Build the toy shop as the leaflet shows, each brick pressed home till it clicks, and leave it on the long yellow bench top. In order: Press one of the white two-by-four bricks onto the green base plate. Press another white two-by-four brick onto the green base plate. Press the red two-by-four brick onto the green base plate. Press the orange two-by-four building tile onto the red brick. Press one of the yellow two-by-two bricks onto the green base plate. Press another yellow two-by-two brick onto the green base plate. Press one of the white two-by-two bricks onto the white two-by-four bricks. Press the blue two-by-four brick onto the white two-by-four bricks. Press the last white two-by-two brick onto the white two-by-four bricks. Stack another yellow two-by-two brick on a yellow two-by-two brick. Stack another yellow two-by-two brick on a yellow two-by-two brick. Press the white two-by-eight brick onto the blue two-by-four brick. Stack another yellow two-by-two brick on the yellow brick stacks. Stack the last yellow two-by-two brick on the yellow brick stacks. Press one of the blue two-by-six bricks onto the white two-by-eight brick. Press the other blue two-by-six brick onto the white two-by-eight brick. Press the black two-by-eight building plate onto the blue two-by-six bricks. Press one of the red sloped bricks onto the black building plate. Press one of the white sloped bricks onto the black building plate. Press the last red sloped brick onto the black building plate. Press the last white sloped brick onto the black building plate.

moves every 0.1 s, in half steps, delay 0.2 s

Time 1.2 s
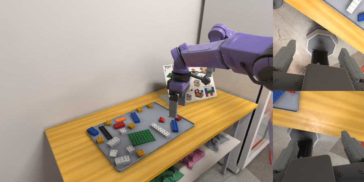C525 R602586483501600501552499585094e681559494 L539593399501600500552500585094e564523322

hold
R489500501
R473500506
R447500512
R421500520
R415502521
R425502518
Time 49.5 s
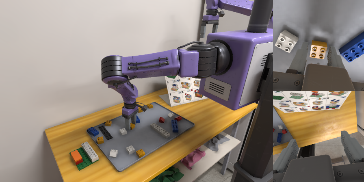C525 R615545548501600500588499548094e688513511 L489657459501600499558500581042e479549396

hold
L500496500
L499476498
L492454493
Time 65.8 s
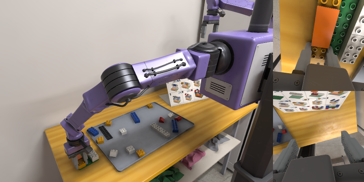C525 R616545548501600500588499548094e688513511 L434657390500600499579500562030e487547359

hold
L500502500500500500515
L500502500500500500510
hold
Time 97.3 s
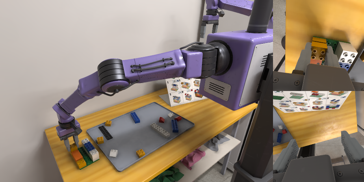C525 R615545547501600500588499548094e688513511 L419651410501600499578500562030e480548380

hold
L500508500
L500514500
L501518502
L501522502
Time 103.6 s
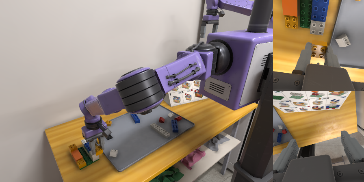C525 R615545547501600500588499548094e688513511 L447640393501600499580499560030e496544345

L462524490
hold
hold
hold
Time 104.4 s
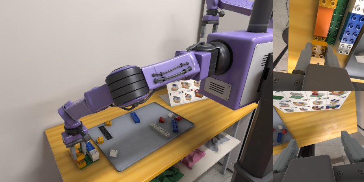C525 R615545547501600500588499548094e688513511 L434643390500600499579500562030e492545351

L501528502
L498520501
L500514500
hold
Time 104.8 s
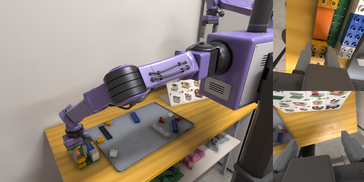C525 R615545548501600500588499548094e688513511 L434648391501600499579500562030e490545354

hold
hold
L500508500
L500514500
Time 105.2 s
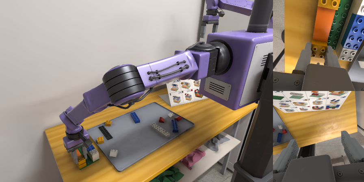C525 R615545548501600500588499548094e688513511 L434649391500600499579500562030e489545354

L500520500
L500524500
hold
hold
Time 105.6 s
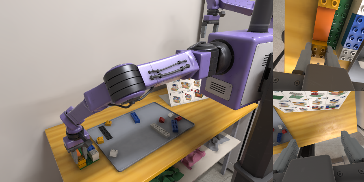C525 R616545547501600500588499548094e688513511 L434649391500600499579501562030e489545355

L500516500
L500510500
L500508500
hold
hold
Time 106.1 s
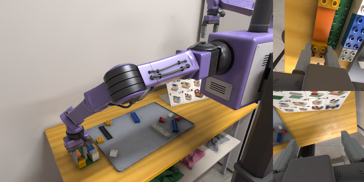C525 R616545547501600500588499548094e688513511 L434649391500600499579501562030e489545354

hold
L501502502
L501498502
L501496502
hold
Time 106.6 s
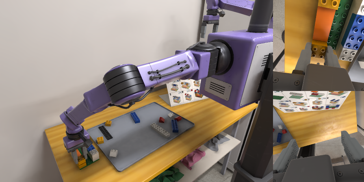C525 R616545548501600500588499548094e688513511 L434649391500600499579501562030e489545354

L500498500
L500500500
L500504500
L498506501
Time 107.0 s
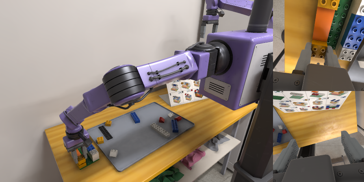C525 R615545548501600500588499548094e688513511 L434649391501600499579500562030e490545354

L500506500
hold
hold
L500508500
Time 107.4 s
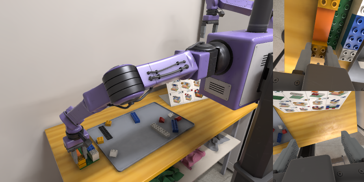C525 R615545548501600500588499548094e688513511 L434650391500600499579500562030e489545354

L500514500
L500518500
L499522498
hold
hold
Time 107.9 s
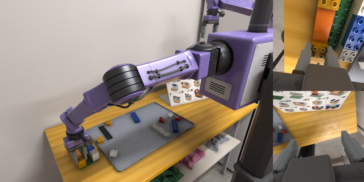C525 R616545548501600500588499548094e688513511 L434650391500600499579500562030e489545355

L499510498
L499504498
L499502498
hold
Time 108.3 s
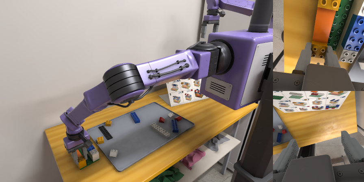C525 R616545548501600500588499548094e688513511 L434650391500600499579500562030e489545355

hold
hold
L500502500500500500514
L500502500500500500510
hold
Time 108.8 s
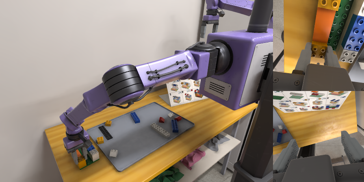C525 R615545548501600500588499548094e688513511 L434650391500600499579500562030e489545355

hold
L503486501
L504466502
L525452516
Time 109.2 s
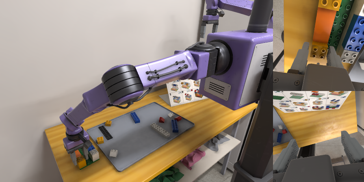C525 R615545547501600500588499548094e688513511 L434651391500600499579500562040e489545355

L563452538
L601466560
L627482573
L638494580
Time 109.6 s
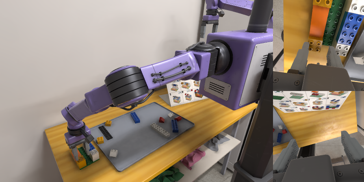C525 R615545547502600500588499548094e688513511 L440644394500600499579500562040e494544348

L640502584
L640504584501500497505
L640506584
L640506584501500497497
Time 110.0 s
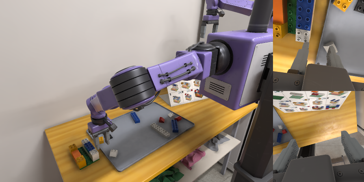C525 R615545548501600500588499548094e688513511 L460642406500600499579501562040e495543346

L642506583
L640506584
L640506584
L638506585
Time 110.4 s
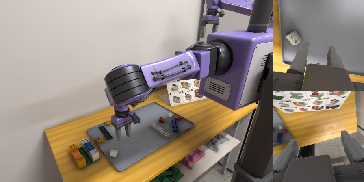C525 R615545547501600500588499548094e688513511 L486643422500600499579500562043e489544355

L639508582
L638510580502500499504
L634514578
L615522568
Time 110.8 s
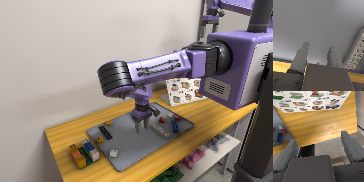C525 R615545547501600500588499548094e688513511 L510645437500600499579500562043e480547376

L584534551500500500497e500530617
L549534529
L521522513
hold
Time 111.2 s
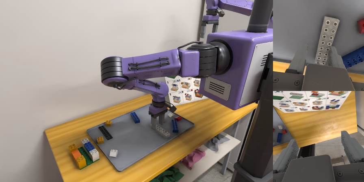C525 R615545548501600500588499548094e688513511 L527648447500600499579501562044e479550396

L498502501
hold
hold
hold
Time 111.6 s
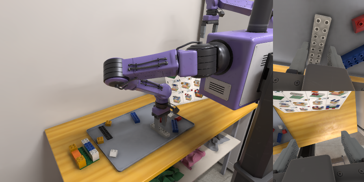C525 R615545547501600500588499548094e688513511 L530651449500600499579500562044e479553400

L500500500
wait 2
L498514497
L497528495
L497536495
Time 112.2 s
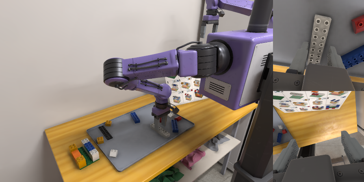C525 R615545547501600500588499548094e688513511 L530651449500600499579500562044e479553400

L498532497
L499522498
L500510500500502500460
L500504500502502499460
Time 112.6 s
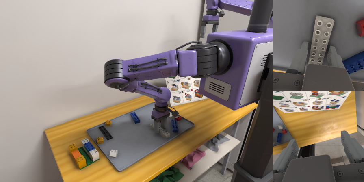C525 R615545548501600500588499548094e688513511 L529656448500600499579500562044e480555402

L502500499500500500469
hold
L500496500500500500500
L498478501
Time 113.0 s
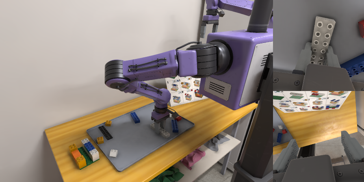C525 R615545548501600500588499548094e688513511 L529657448501600499579500561030e480555402

L492456498
L458440483e490466430
L418440466e493462387
L380454451
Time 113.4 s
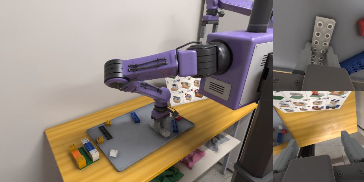C525 R615545548501600500588499548094e688513511 L529653448501600499579500561030e479552397

L361472442
L351484438498498501500
L349488437
L350486439
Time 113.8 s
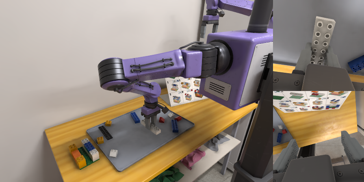C525 R615545547501600500588499548094e688513511 L509645440501600500579499561030e481546373

L350486436
L350486436
L350488436
L349488437
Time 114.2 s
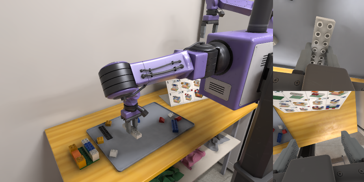C525 R615545548501600500588499548094e688513511 L487643431501600499579500562030e486545361

L350488439500498500500
L353492441
L363498445
L390512457
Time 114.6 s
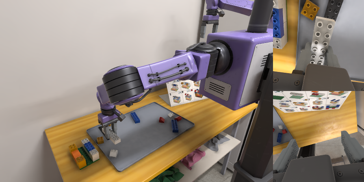C525 R615545547501600500588499548094e688513511 L462641419501600499579500562030e489545354

L422522469499500503500
L459522484
hold
hold
